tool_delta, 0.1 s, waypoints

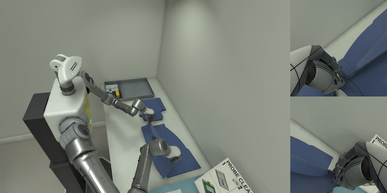R 225 912 486, 5 100 2, 96 -5 28, 0, tips 18 47 134, 24 64 135, 6 64 136, -12 58 132. L 104 1034 890, 0 100 0, -97 0 -26, 0, tips 18 -48 134, 25 -64 135, 7 -62 135, -11 -59 131. Base. Camera 1159, 4 65 76, 100 -6 0

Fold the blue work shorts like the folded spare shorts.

R500496497499500500499t503525489i499488495m500491496r500500500 L500503498500500501500t502478489i498512496m499506498r500500500 B525500500
